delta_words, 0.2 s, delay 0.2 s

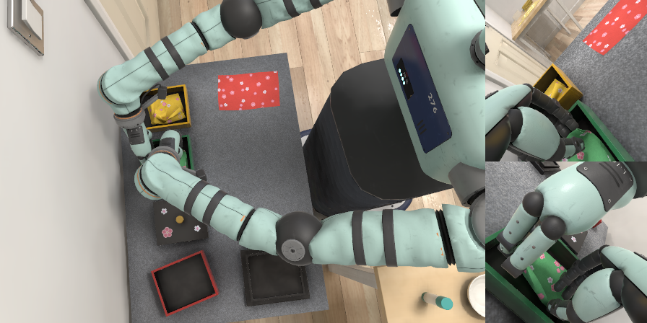R -239 880 215, 0 100 0, 11 0 -99, 10, tips 13 28 104, 18 50 105, 4 50 105. L -171 875 218, 0 100 0, 12 0 -99, 10, tips 13 -28 104, 18 -50 105, 3 -52 105. Base. Camera 918, -2 98 21, 100 2 0

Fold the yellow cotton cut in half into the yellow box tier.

R up 20 away 1 open 1t500500500i500500500m500500501 L right 3 up 28 near 2 tipaway 0 open 3t500502500i500498500m500500500 B500500500
